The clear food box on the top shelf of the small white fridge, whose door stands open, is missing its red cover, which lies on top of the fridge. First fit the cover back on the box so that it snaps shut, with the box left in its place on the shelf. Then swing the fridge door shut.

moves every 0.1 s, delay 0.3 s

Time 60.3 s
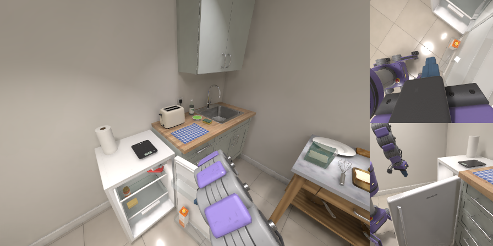C527 R520680355454589505510499600000e529576323

R547489525501512502500
R549490526501512502500
R550490526501511502500
R547490528501510502500
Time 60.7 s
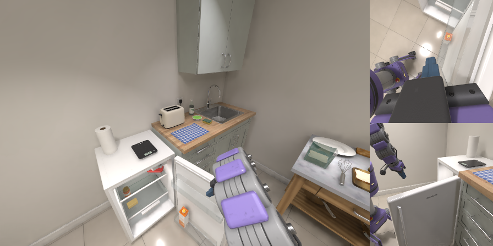C527 R537675363453588512524500597000e541575325

R544492531501510502500
R540496536502508502500
R537498540503506502500
R535502540503506503500
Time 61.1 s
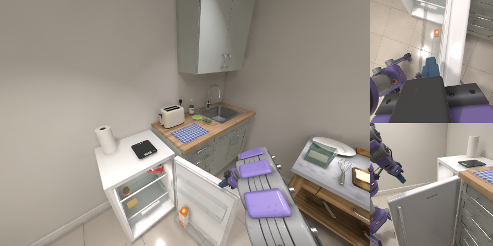C527 R559672377453586520540501591000e565577329

R532506538503506503500
R524516528503504502500
R514526517
R505530507502501501500
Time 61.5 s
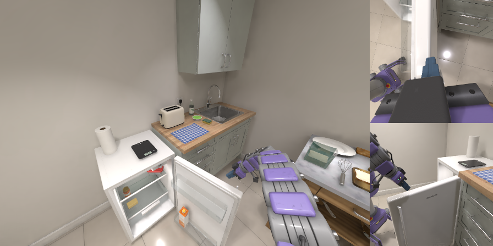C527 R574673395452584525547501588000e586588333

R501527502
R499516499501501500500
R498504498
hold
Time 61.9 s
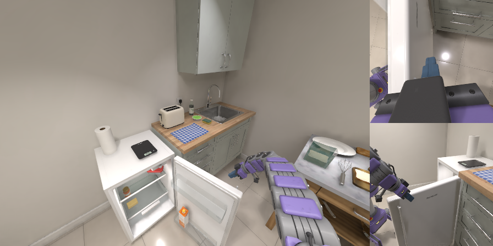C527 R579685399451583527549500587000e594600335

hold
hold
hold
R498498500
